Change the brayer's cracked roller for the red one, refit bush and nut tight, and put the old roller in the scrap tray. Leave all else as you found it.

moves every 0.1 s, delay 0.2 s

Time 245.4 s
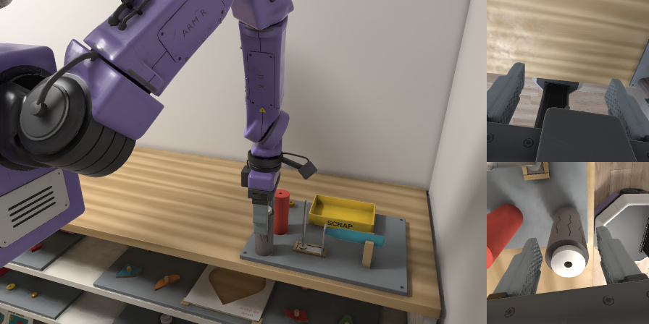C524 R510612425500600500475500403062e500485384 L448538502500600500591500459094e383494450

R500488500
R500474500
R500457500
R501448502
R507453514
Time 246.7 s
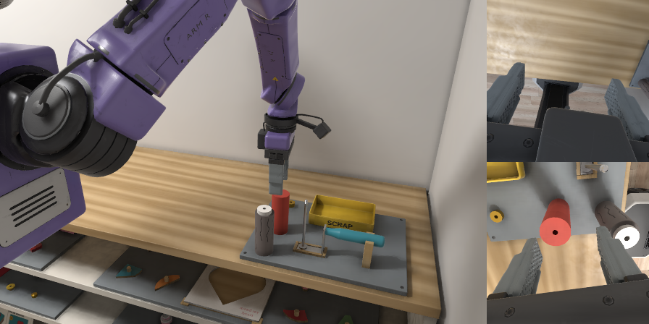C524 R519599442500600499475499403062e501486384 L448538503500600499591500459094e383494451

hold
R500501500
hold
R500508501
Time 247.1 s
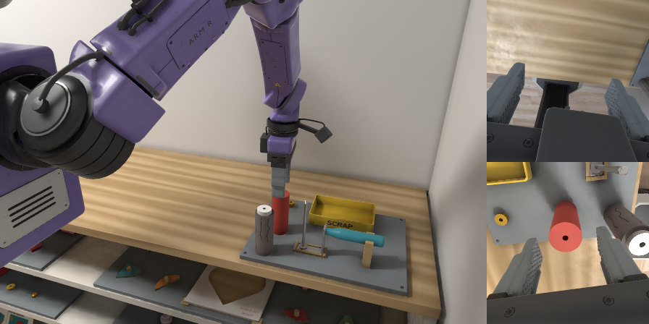C524 R520601444500600499475500403062e502488387 L448538502500600500591500459094e383494450

R500520501
R500529502
R500529502
R500521502
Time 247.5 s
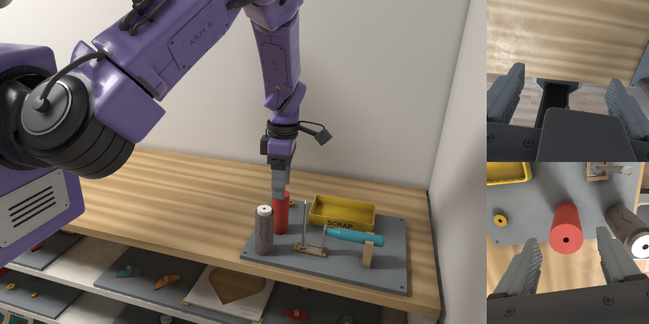C524 R520604444500600500475500403062e503490388 L448538502500600500591500459094e383494451

R500512501
hold
hold
R499500500500500500460
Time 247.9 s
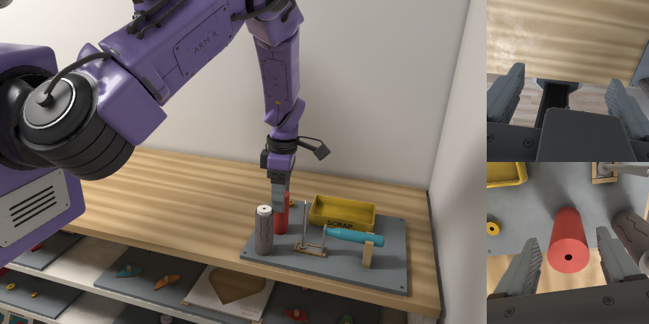C524 R520612445500600499475499403062e504494391 L448538502500600499591500459094e383494451

R500500500500500500460
R500500500500500500460
R500500500500500500490
R500500500500500500490
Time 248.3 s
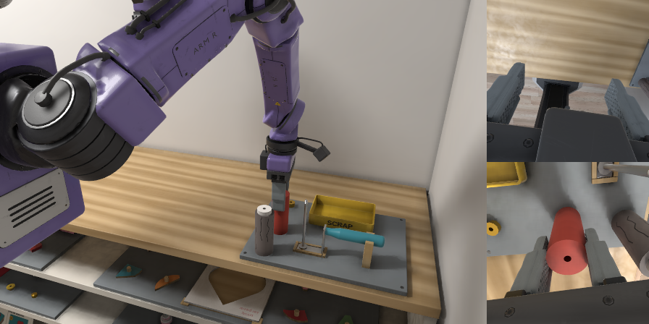C524 R520612445500600499475500403039e504494392 L448538502500600500591500459094e383494451

R500500500500500500490
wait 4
R500488500500503500500
R500475500500506500500
R500457500500508500500
R500444498500509500500
R502437495500509500500
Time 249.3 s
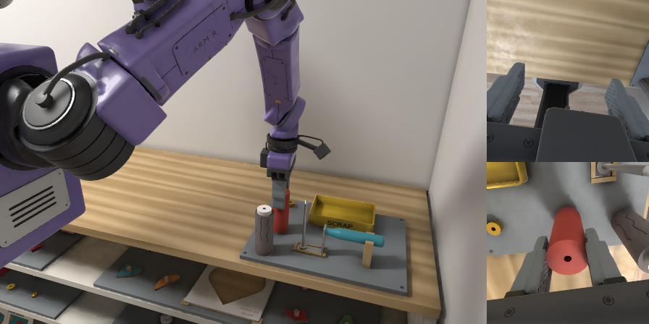C524 R520609445500600500473500404040e503493390 L448538502500600499591500459094e383494451

R506436489500509500500
R512441480500509500500
R519448470499509500500
R524460461499509500500
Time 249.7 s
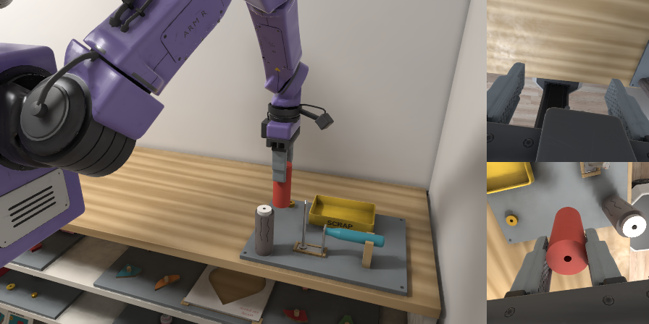C524 R521591444500600500463500407040e499483382 L448538502500600499591500459094e383494451

R526473457499509500500
R521488464500509501500
R515501475500508500500
R508509487
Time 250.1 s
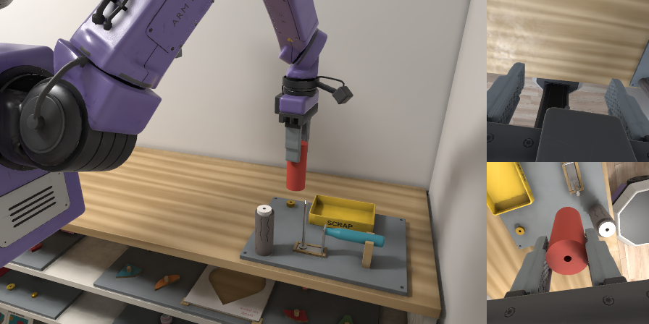C524 R527577433501600500454500411039e497476369 L448538502500600499591500459094e383494451

R503513494499503500500
R500510498
hold
R500501500
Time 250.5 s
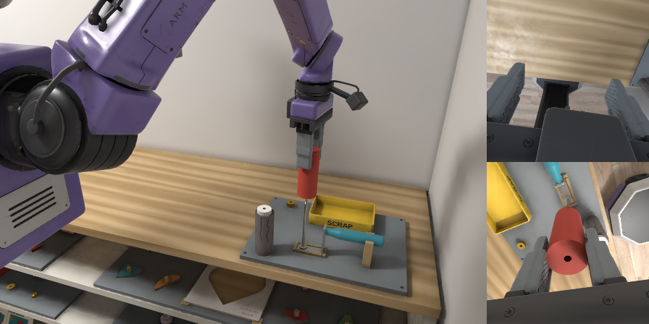C524 R531578427500600500448500415039e498476366 L448538502500600500591500459094e383494451

hold
R500499500
hold
hold
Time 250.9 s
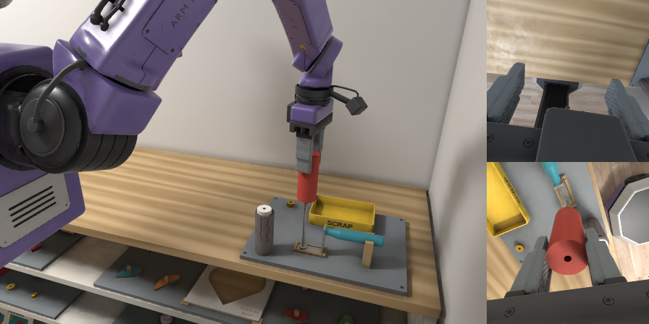C524 R531579427500600499447499415039e499476366 L448538502500600500591500459094e383494451

R500500501
R500501501
R500503501
R500505501
R500506500
R500507500
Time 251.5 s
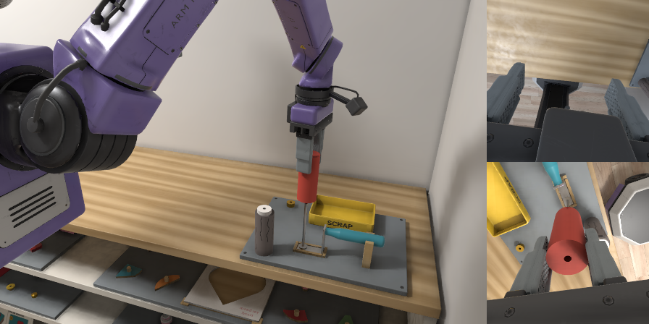C524 R531580427500600499447500415039e499477367 L448538502500600500591500459094e383494451

R500509500
R500508500500491500500
R500505500500475500500
R500504500500460500500
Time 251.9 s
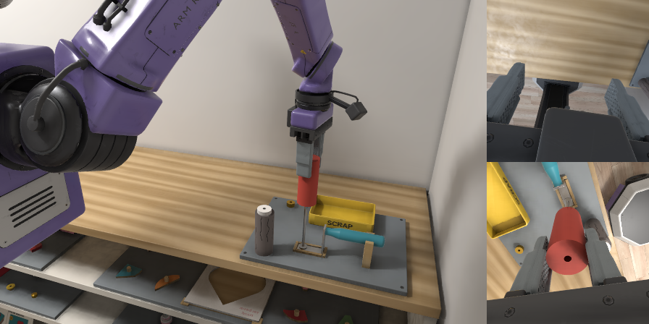C524 R532582427500600499447499415039e500478368 L448538502500600500591500459094e383494451

R500504500500451500500
R500504499500457500500
R501504499500471500500
hold
